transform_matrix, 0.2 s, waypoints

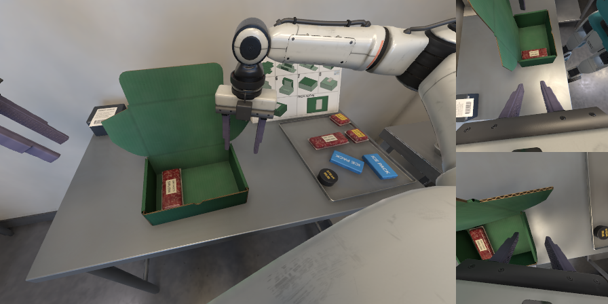R 438 -231 137, 1 0 -100, -60 -80 -1, 70. L 542 168 227, -9 -42 -90, -98 21 0, 44. Base. Head -27 47. Camera 141 -36 492, 61 -31 -73, -46 -89 0
right matrix: 0.802 -0.598 0.007 0.438 -0.598 -0.802 0.004 -0.231 0.003 -0.007 -1.000 0.137; gripper: 0.070
left matrix: -0.190 -0.978 -0.087 0.542 -0.885 0.209 -0.417 0.168 0.426 -0.002 -0.905 0.227; gripper: 0.044
base: 0.000 0.000 0.000
head: -0.472 0.821

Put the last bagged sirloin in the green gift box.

right matrix: 0.729 -0.685 -0.005 0.430 -0.685 -0.729 0.000 -0.291 -0.004 0.003 -1.000 0.137
left matrix: -0.190 -0.978 -0.087 0.542 -0.885 0.209 -0.416 0.168 0.425 -0.002 -0.905 0.227
head: -0.475 0.818
